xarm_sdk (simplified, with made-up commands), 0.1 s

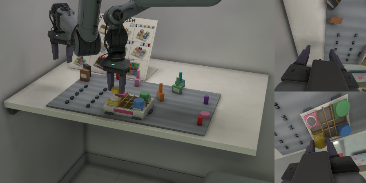R 213 154 105, 0 0 -100, -60 -80 0, 40. L 480 367 143, 0 0 -100, -61 -79 0, 66. Base. Camera -1319 312 767, 90 -14 -40, -14 -99 3
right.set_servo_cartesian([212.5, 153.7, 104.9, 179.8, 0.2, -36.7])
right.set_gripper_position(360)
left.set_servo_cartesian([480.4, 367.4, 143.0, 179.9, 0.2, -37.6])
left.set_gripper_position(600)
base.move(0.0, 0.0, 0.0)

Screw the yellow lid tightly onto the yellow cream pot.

right.set_servo_cartesian([210.3, 160.3, 95.3, 180.2, 0.2, -33.3])
right.set_gripper_position(289)
left.set_servo_cartesian([480.5, 366.9, 142.8, 179.9, 0.1, -37.6])
base.move(0.1, 0.1, 0.0)
